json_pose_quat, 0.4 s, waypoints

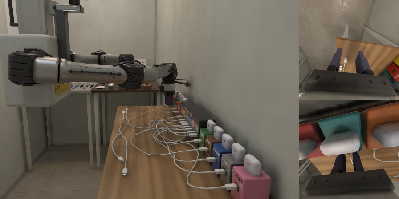R 593 158 60, 5 0 -100, 1 -100 0, 20. L 365 330 102, 0 4 -100, 100 0 0, 40. Base. Camera 395 -1063 333, 7 98 -21, 100 -8 1
{"right": {"position": [0.593, 0.158, 0.060], "rotation": [0.000, -1.000, -0.003, -0.027], "gripper": 0.020}, "left": {"position": [0.365, 0.330, 0.102], "rotation": [0.016, -0.708, -0.706, -0.015], "gripper": 0.040}, "base": [0.000, 0.000, 0.000]}

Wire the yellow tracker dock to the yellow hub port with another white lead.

{"right": {"position": [0.570, 0.119, 0.103], "rotation": [-0.001, -0.999, 0.044, -0.026], "gripper": 0.040}, "left": {"position": [0.365, 0.301, 0.100]}}
